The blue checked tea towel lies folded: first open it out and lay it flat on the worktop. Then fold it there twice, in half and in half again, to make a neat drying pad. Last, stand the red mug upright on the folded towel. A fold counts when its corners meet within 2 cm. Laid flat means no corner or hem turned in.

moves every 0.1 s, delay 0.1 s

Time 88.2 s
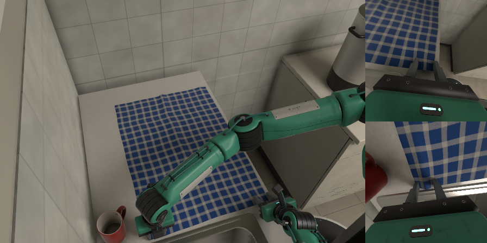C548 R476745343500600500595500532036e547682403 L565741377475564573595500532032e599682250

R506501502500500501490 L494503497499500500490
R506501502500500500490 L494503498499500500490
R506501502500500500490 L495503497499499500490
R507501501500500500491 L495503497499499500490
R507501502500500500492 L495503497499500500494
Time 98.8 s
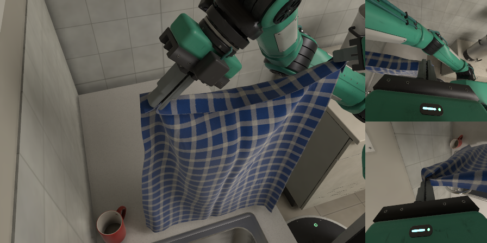C548 R484583333435573478569568524003e561605399 L566579363475564572595500532003e616597258

hold
hold
hold
hold
hold
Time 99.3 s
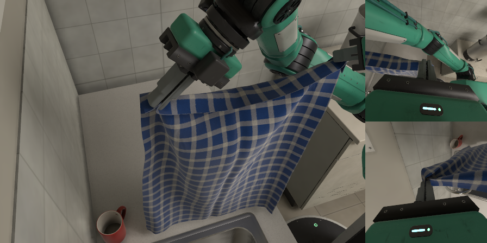C548 R484583333435573478569568524003e561605399 L566579363475564572595500532003e616597258

hold
hold
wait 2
R500502505499500500500 L500503504
R499506510498499500500e493507515 L499507509
R496511516497497500500e489513524 L496512516
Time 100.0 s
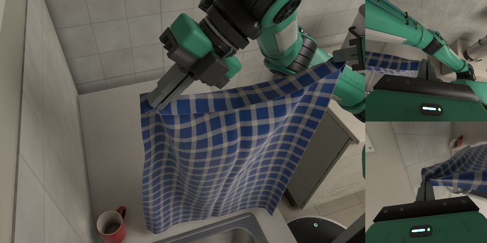C548 R484583334436573478569568524003e559606403 L566579363475564573595500532003e615598258

R495514520496496500500e487518527 L495514521501500500500
R494514522496496500500e488520527 L494516522
R494513522496497500500 L495515521501500501500
R495513520496496500500 L496515520502500501500
R496515520496496500500 L496516520503500501500e491507507
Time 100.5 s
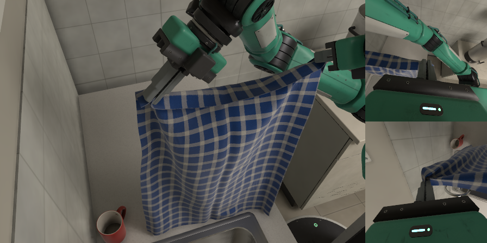C548 R480591344437571469568570523003e553616418 L562587374475563573595500532003e610600263

R493520525496496500500 L493523525504500501500e489510508
R491527530496496499500 L491530531505500502500
R489533535496496499500 L490536534506500502500
R488535536496496499500 L490538535506500503500
R489535535497496498500e499531535 L491538534507500503500e484519512
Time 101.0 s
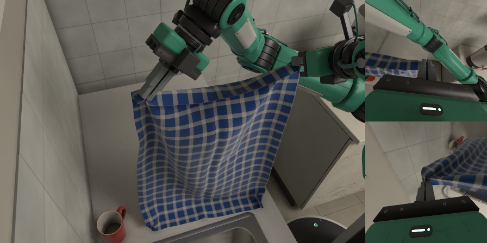C548 R476602357440569460567571523003e550628432 L557600387473557578595500532003e605605267

R491535534497496498500e502529533 L492538534507500502500e484519515
R491534533497496499500e504529532 L492538533507500502500e484519517
R490535534497497499500 L491538534507500503500e483521519
R489535535498498499500 L490538534508500503500e484522520
R489536535499499499500 L490538534508500503500e485523521
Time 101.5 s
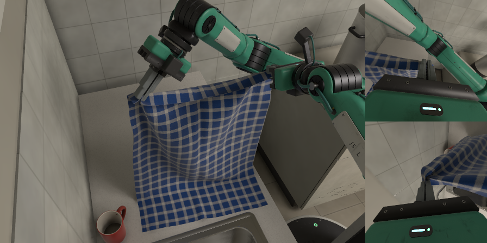C548 R469623378444568452567571523002e552646454 L550622408471545584595500533003e596616277

R490536534500500499500 L490538533509500503500e486522522
R491535533501500499500 L491537533510500504500e487521524
R491535533502501499500 L491538533510500504500e489520527
R490535534502501499500 L491537533510500504500e488526529
R489535534502501499500 L490536533510500504500e485543528
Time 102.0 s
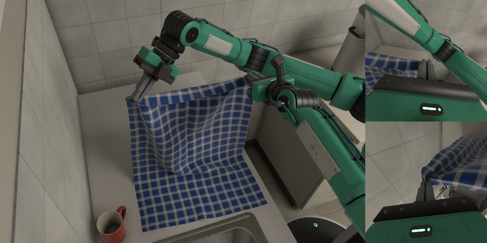C548 R463641395446569453568569523002e556655464 L545641424469531590595500532003e591624287

R490537533502501498500 L492538533510500503500
R492541525504502497500 L494542527508500502500
R495544516505503495500 L497544516
R502546498508503491500 L502544497498499500500
R508547482510503488500 L508544481492499498500
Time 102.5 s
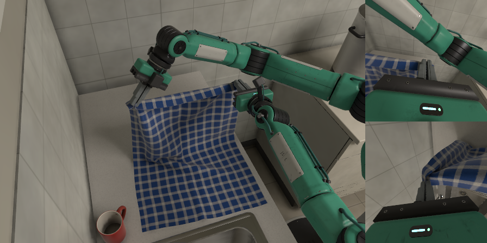C548 R458665410449576459574563525002e559664470 L539665439468517593595500532003e584657298

R511547472511503487500 L510543472489500497500
R511547472510504487500e487505477 L511543471488500496500
R510546474510503488500 L510544472488500496500e501485486
R511545473510503488500 L511543472488500496500e501487487
R512543470509502488500 L512540469489500496500e502487484
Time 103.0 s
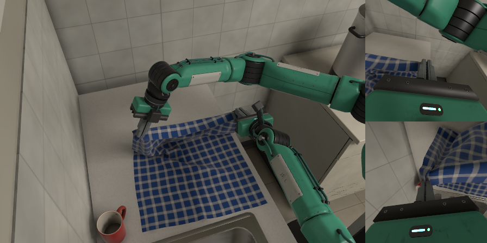C548 R462688398465590475586542530002e555666461 L543686428469535589595500533003e584656290

R512541467508501488500 L513538466489500496500
R513540465508501488500 L514537464489500497500
R513539464508501488500 L514536464490500497500
R514539465508501489500 L514537464490500496500
R513537466507501489500 L514536466490500496500
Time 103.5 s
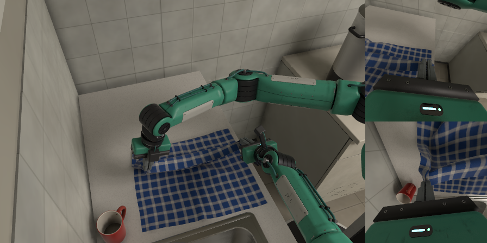C548 R468712379488599492594514532002e547673439 L550709409472554579594500533003e586653278

R511531472506500491500 L512530472491500497500e502490493
R509523479505500493500 L509522478493500498500e502490494
R505511489 L506511488e501494497
R503503496 Le500498501
Le500497501
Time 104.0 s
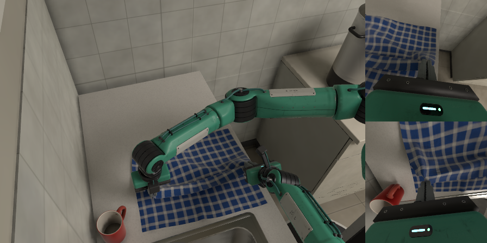C548 R472725369500600500595500532002e545676426 L553721398475564573594500533003e587651274

L502499500499500500500
hold
hold
hold
hold
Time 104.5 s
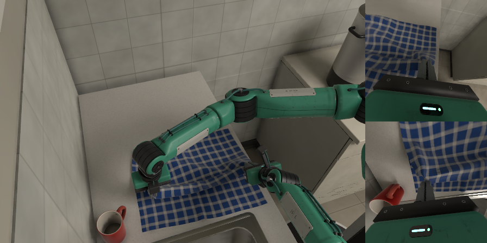C548 R472725368499600500595500532002e545676426 L553721398475564572594500533003e587650275

R501498499 L502500500
hold
hold
R501499500 L501499499
hold
hold
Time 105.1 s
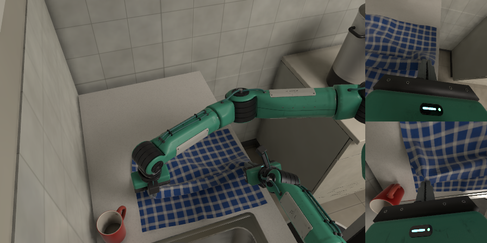C548 R472725369499600500595501532002e545675426 L553721398475564572594500533003e587650275

hold
R502499495500501499500 L503500494500501500500
R503500491 L505500487500502500500
R504500486500502500500 L506501479500502500500
R504501484500503501500 L507501475501503500500
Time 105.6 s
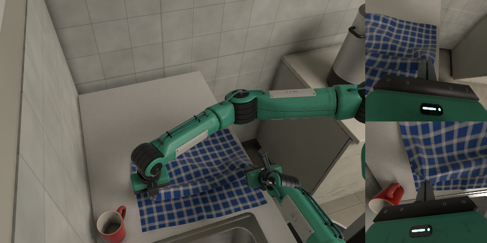C548 R472726366500600500595500531002e545676424 L554721395476564573595500531003e587649273

R504501483500503500500 L507502473500503500500
R504502483500503500500 L507503474500503500500
R504505483500503500500 L507506476500503500500e506500482
R504508484 L508509478500503500500e506512479
R504513486500502500500 L508514482500502499500e505518481
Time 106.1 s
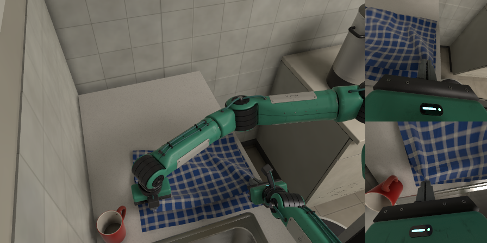C548 R473728358500600500597500526002e545676418 L556724382480564574596500526003e591646263

R504517488 L507517486e503516488
R505519490 L506519490
R504518492 L505519492
R504515493 L506516494
R504511494 L505511495
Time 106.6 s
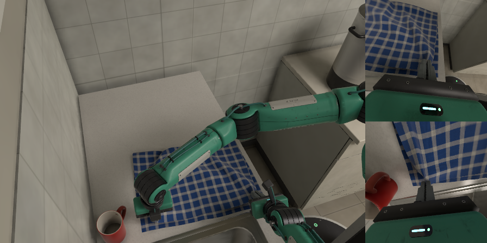C548 R475738352500600500597500524002e546681412 L558734375481564574597500525003e593655256

R503505497 L504506497
hold
hold
hold
R501503497 L504504497
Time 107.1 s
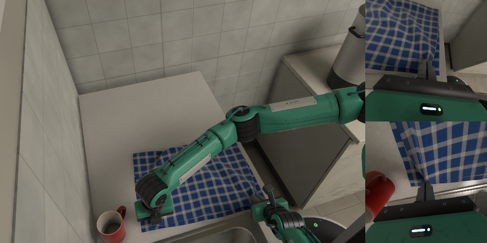C548 R475740351500600500597500525002e546682411 L559736374481564574597500525003e593657255

R501508494 L505508495
R503511495e501502491 L503511495
R504509498500500501511 L501510498500500501511
R500505500 L504507501
R496501500500500500515 L508502502500500500519
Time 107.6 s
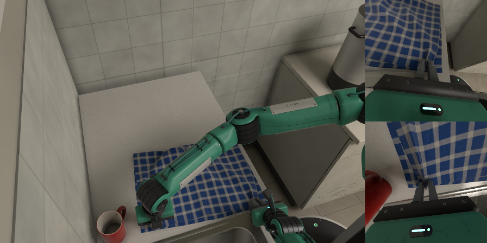C548 R475744350500600500597500524013e546683410 L559740373480564574597500525014e594662254

R494498498 L510499502
R494498497500500500514 L510499502500500500513
R494499498 L511500502
R494499498500500500513 L510500502500500500514
R494498498 L509499502
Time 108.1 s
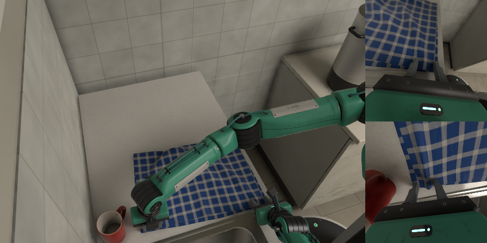C548 R471745349500600500597500524052e546682404 L563741374481564574597500525051e595666252

R495497498 L509498502
R497495499 L507496502
R500491500 L504492501
R502483501 L502484501
R503477501 L502478500
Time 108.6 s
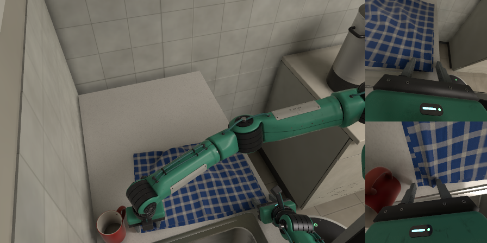C548 R469741348500600500597500525055e546679400 L565737374481564574597500525055e595667251

R503482500 L502483500
hold
hold
hold
hold
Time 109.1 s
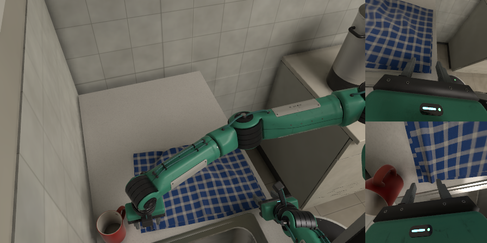C548 R469737348500600500597500525055e546677400 L565733374481564574597500525055e595663250

hold
hold
R503498501 L502499500
hold
hold
R502499500
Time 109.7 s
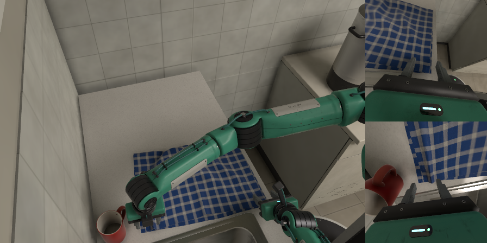C548 R469737348500600500597500525055e546677401 L565733374481564574597500525055e595663250

hold
R505500502500500500478 L502499500500499500500
R510503505 L502499501500496500500
R512507507 L502499502499493499500
R511511506 L501499502499490499500
R507512504 L501498501499489499500
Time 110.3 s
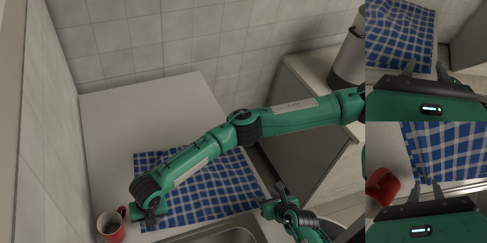C548 R472739350500600500597500525033e546681408 L566733375477565572595499532055e597670249

R504512501 L501498500499487499500
R502510500 L501498501499487499500
R502507500 L501498501499486498500
R500503500500500501508 L501498501498487498500
R499500500 L500498501498487499500
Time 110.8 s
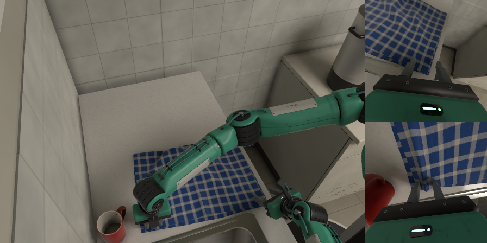C548 R473745351500600500597500524033e546683408 L565733375464567565586497551055e598681249

R498499499500500500508 L500498501499487499497e499512510
R497499498 L501498501499486499500
R497499498500500500507 L501498501498486499500
R497499499 L501498501498487498500
R498499500 L501498501499487498500
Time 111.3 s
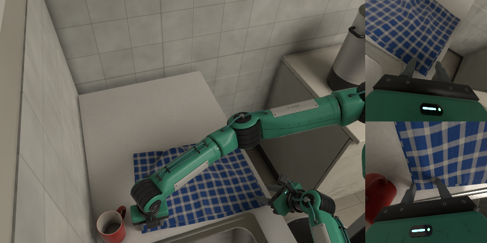C548 R471745350500600500597500525056e547682404 L565732375451571551570496572052e597689257

L501498501499487499500
R502496500 L501499500498487499500e495504515
R502490500 L501498501498487499500
R502478505501497501500e496488504 L500498501498487499500
R502464514503494501500 L501498500498487498500
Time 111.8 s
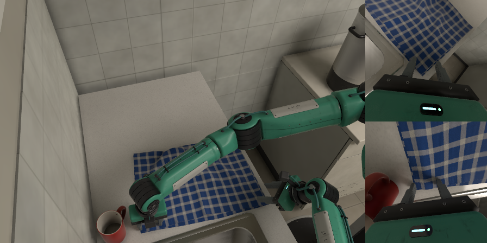C548 R470743350500600500597500524056e546681404 L565732376444574538553496585052e595691263

R500461527504490502496 L501498500498486498500
R497472536504486502500 L501498501499486498500
R494485542505483503497 L501498502499487499500
R492493543505482503500 L500498500498487499500
R492497543505482503500 L500498500498487499500e496501518
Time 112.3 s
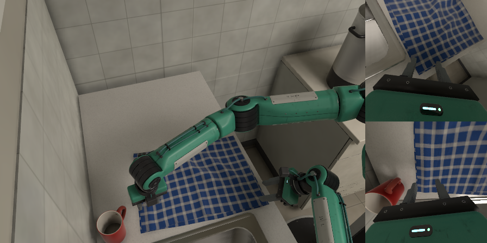C548 R468729367494600507588502547049e545675421 L565731376439577520529497596052e593695275

R492498543505482503500 L501498500499487498500
R492498544505483503495e503497527 L501499500499486498497
R491498544504483503500e504496527 L501500500499486499500
R491498543504483503497e506497527 L501501500499487499500
R492498543505482503500e506496526 L501504500499487499500
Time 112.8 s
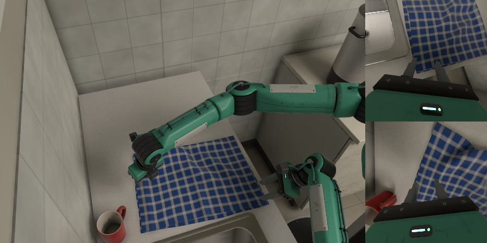C548 R462729390486598511569502572041e547674438 L564732377439579504505499600049e592697284

R492503541505484503500 L501506501499487499500
R491509536503486503500 L501508500500487499500
R492517531502489502500 L501508500500487499500
R493521525501492502500 L501508500500488499500
R495520518501495501500 L501507501500490499500e502505512
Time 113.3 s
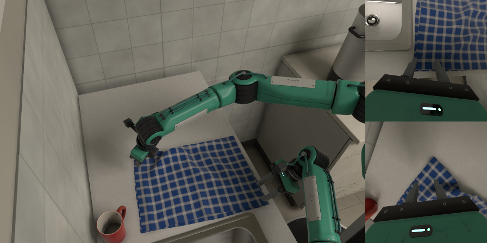C548 R457734409479597512548500588041e550676448 L564736377443581489481500598049e593702293

R497517514501497501500 L501505500500491499500e501503509
R499510508500498501500 L502503500500494500500
hold
L501500499
hold
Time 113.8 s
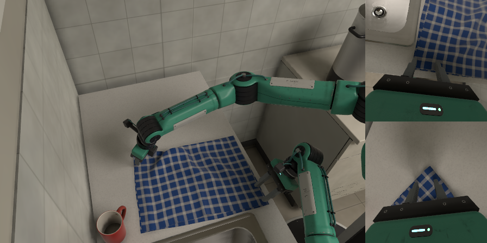C548 R456741415477597511544500590041e551678450 L564738378445582483470500595049e594703296

hold
hold
R501499500
R501499499 L501499499
hold
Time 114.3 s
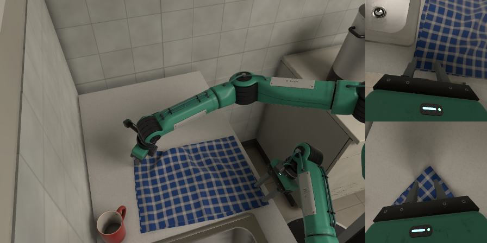C548 R455741414477597511544500590041e551678450 L564738377445582483470500596049e594703295

R501498498
R501498499
hold
hold
R501500500 L502501499
R500502501 L502503498
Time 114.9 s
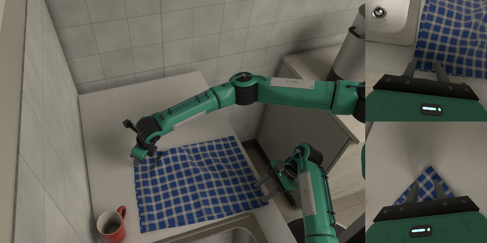C548 R455741414477597511544500590041e551678449 L564739377445582483470500596049e594703295

R500504501 L503504497
R500503501 L503504497
R501502500 L503504498
R501502500 L502503499
R501502499 L501502500
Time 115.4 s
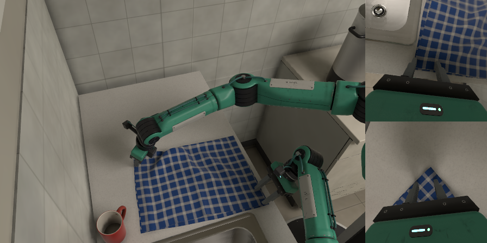C548 R455743415477597511544500590041e551679448 L565741376445582483470500596049e594704294

R501502499 L501502500
R502502500 L501503500501500500500
R502502500 L502503499
R502502500501500500497 L501503499
R502498500500500500496 L501498500
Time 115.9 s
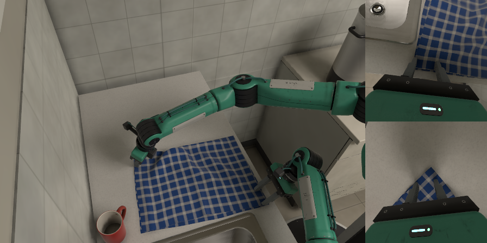C548 R455744415476597511544500590038e551680448 L565743376445582483470499596049e595705294

hold
hold
hold
hold
hold
R501499499501500500503 L501500499
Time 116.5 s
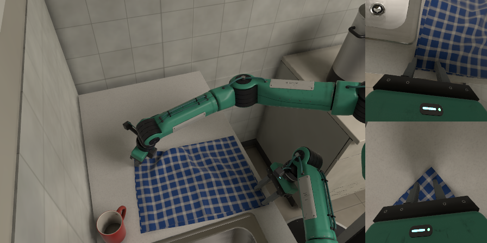C548 R455744415477597511544501590037e551680448 L565742377445582483470500596049e595705294

L502501498
L502502498
L502503498
L501499499
hold
